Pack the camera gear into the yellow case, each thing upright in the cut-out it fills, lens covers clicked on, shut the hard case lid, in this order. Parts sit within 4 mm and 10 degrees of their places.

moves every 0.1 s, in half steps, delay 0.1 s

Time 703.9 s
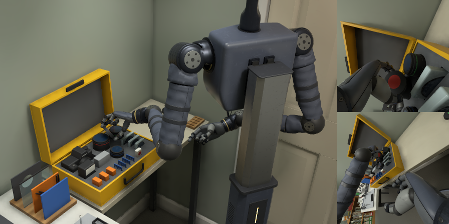C532 R531777652438509422433547558035t515512624i515581625m507544574r490541566l479539559e644742635 L438781670440575473568531434069t515496625i524411625m506412625r490458556l478459551e499742587

L487478493517502469500
L486482491517502469500
L484486490519504470500
L484490490520502469500
L483494489519502468500
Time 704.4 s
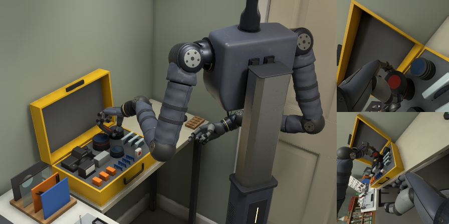C532 R531777652438509422433547558035t515512624i515581625m507544574r490541566l479539559e644742635 L435777669464592488574521436069t515496625i524411625m506412625r490458556l478458551e493738580

L483496489519502468500e462470470
L484500490517504469500
L484502490517502469500
L483506489519502468500
L484508490519502468500
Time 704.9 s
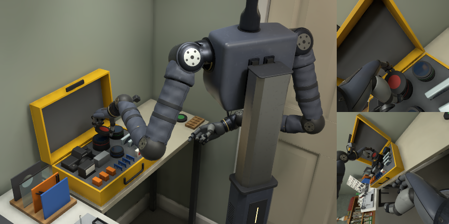C532 R531777652438509422433547558035t515512624i515581625m507544574r490541566l479539559e644742635 L431777667493600505577509437069t515495625i524411625m506412625r490458556l478458551e483730573

L486508491517502472500
L489508494514502477500
L492510494510502484500
L493514496506500492500
L497512497
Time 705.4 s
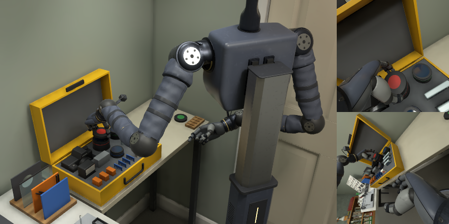C532 R531777652438509422433547558035t515512624i515581625m507544574r490541566l479539559e644742635 L429779665513598517577501436069t515495625i524411625m506412625r490458556l478458551e478725570

L499508499
hold
L500502500
hold
hold
hold
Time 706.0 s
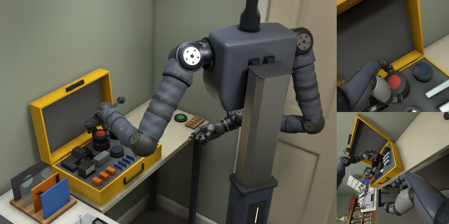C532 R531777652438509422433547558035t515512624i515581625m507544574r490541566l479539559e644742635 L428781665514597518577501436069t515495625i524411625m506412625r490458556l478458551e478725570

L500502500503500494500
L499506499506500489500
L497508497506500492500
L499508499
L501510499
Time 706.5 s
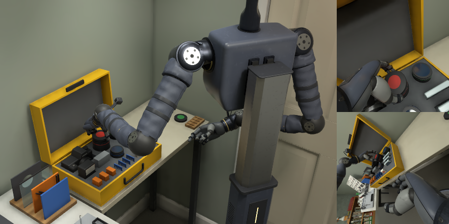C532 R531777652438509422433547558035t515512624i515581625m507544574r490541566l479539559e644742635 L428783665519596521577499436069t515495625i524411625m506412625r490458556l478458551e477724570

L501510501
L500508500
hold
hold
hold
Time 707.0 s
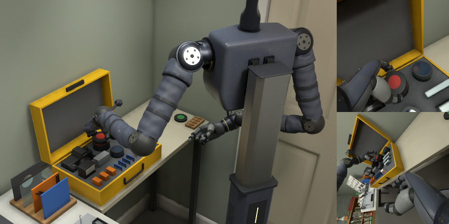C532 R531777652438509422433547558035t515512624i515581625m507544574r490541566l479539559e644742635 L428784665519596521577499436070t515496625i524411625m506411625r490458556l478458551e477724570

hold
Lt500488500i499507500m500506499
Lt500501500i500501500m500501500
Lt500502500i500498500m500499500
Lt500502500i500497500m500497500
Lt500503500i500496500m500496500
Lt500506500i500494500m500493500r500501502l500501501
Lt500505500r501503503l501502505
Lr500501506l500501503
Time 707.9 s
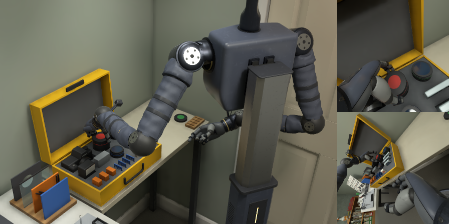C532 R531777652438509422433547558035t515512624i515581625m507544574r490541566l479539559e644742635 L429784665519596521577499436083t515502624i524404626m506405626r490458557l478459552e477724570

Lr500501504l501501505
Lr500500503l501501504
Lr500500502
Lr500500502l500501502
L501494501493500504500r500500502
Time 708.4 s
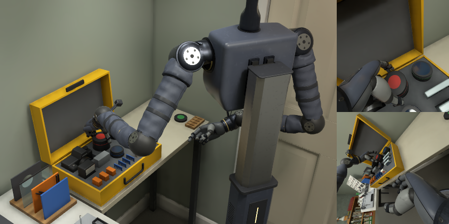C532 R531777652438509422433547558035t515512624i515581625m507544574r490541566l479539559e644742635 L428784665519596521577499436086t515504624i524403625m506403625r490460563l479461558e477724570

L504486504482500515500r500500502l500500501
L506482506473500524500r500500502
L506480506472500525500
L514482497479500521500
L533488482
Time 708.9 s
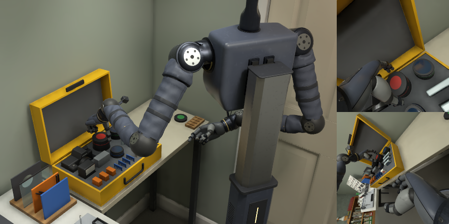C532 R531777652438509422433547558035t515512624i515581625m507544574r490541566l479539559e644742635 L429780665503600503577500436086t515504624i524403625m506403625r490460566l478461559e479728574

L545498469497500503500
L548502463
L537504472
L518502487
hold
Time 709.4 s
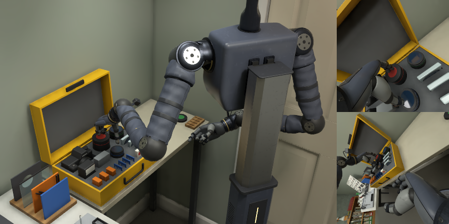C532 R531777651438509422433547558035t515512624i515581625m507544574r490541566l479539559e644742635 L439780658500600500577500437086t515504624i524403625m506403625r490460566l478461559e487727567

hold
L499502501
L500504500
L501506501
L501510501
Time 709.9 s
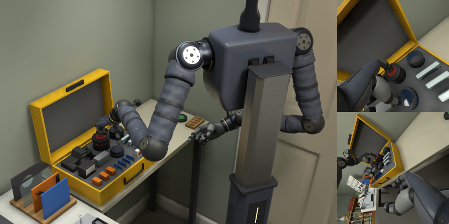C532 R531777652438509422433547558035t515512624i515581625m507544574r490541566l479539559e644742635 L439781658500600500577500436086t515504624i524403625m506403625r490460566l478461559e487727567

L500512500
L501514499499502499500
L501518499m501499500
L501522499
L500526497
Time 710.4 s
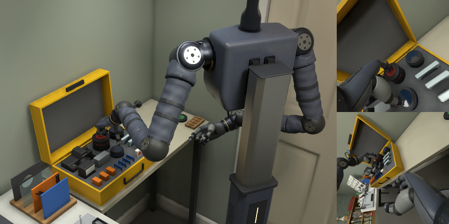C532 R532777651438509422433546558035t515512624i515581625m507544574r490541566l479539559e644742635 L439782658498600501577502436086t515504624i524403625m505403624r490460566l478461559e488727567

L499502501499500499500m502499502
L500500500
hold
Lm500499500
L501504499499500496500
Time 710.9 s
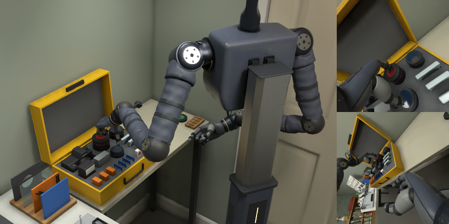C532 R531777652438509422433547558035t515512624i515581625m507544574r490541566l479539559e644742635 L439782658498600501577502436086t515504624i524403625m507403625r490460566l478461559e489727567

Lm499499500
L501502499497500497500
L506494503497500497500
L513484513
L535486541499504499500
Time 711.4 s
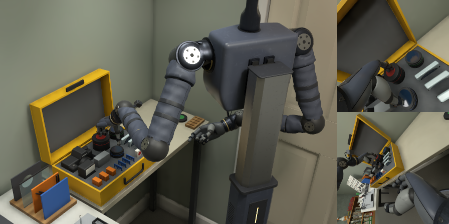C532 R531777652438509422433547558035t515512624i515581625m507544574r490541566l479539559e644742635 L440781658500600500577500436087t515504624i524403625m506402625r490460566l478461559e488727567

L559498568499508499500
L570506582499512499500
L572508587500516500500
L572508584500518500500
L570508582500518500500
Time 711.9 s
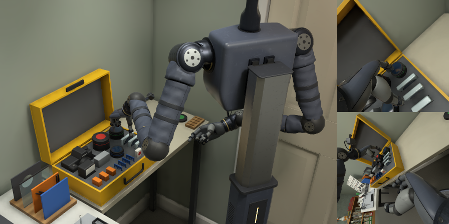C532 R531777652438509422433547558035t515512624i515581625m507544574r490541566l479539559e644742635 L456781678500600499570499428087t515504624i524403625m506402625r490460566l478461559e489738583

L570510582500520500500
L572512584500522500500
L572514584500524500500
L570514582499526499500
L570514582500526497500e500514571
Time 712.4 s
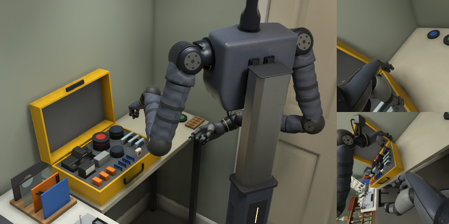C532 R531777652438509422433547558035t515512624i515581625m507544574r490541566l479539559e644742635 L475784700500600498554499416087t515504624i524403625m506402625r490460566l478461559e492745602

L570516582501526499500
L570518582500528500500
L570520582500530500500
L570522582501530499500
L570522580501530499500e498492578
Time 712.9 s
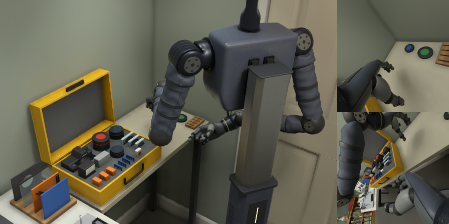C532 R531777652438509422433547558035t515512624i515581625m507544574r490541566l479539559e644742635 L492789720500600497533498406087t515504624i524403625m506402625r490460566l478461559e493747618

L570526580500530497500e483484582
L567530580500532497500e475476589
L565538577500532500500e492476589
L562542574500530500500
L552544561500524497500
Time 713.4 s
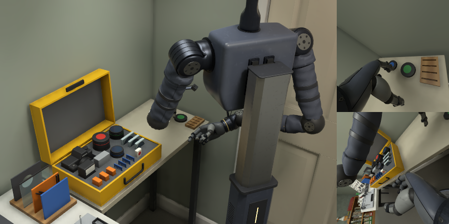C532 R531777652438509422433547558035t515512624i515581625m507544574r490541566l479539559e644742635 L512798744499600497502497400087t515504624i524403625m506402625r490460566l478461559e493741646

L538544544501518499500
L521538524501510499500
L508530509501504499500
L501516501
hold
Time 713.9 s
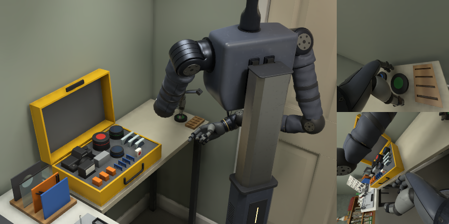C532 R531777652438509422433547558035t515512624i515581625m507544574r490541566l479539559e644742635 L520808752499600497490497401087t515504624i524403625m506402625r490460566l478461559e498739655

hold
L503508500504502499500t500498500i500501500m500502500
L503514500507502499500t500496501i499502500
L501522499t500499500i500501500
L500524500t500496500i500502500m500502500
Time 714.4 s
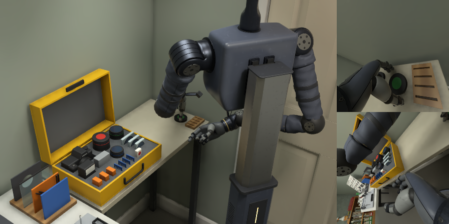C532 R531777652438509422433547558035t515512624i515581625m507544574r490541566l479539559e644742635 L520810752500600500489500401083t515502625i524404625m506404625r490460566l478461559e498739654

L500518500t500501499i500499500m500501500
L500510500i500499500
Li500499500m500499500
hold
hold
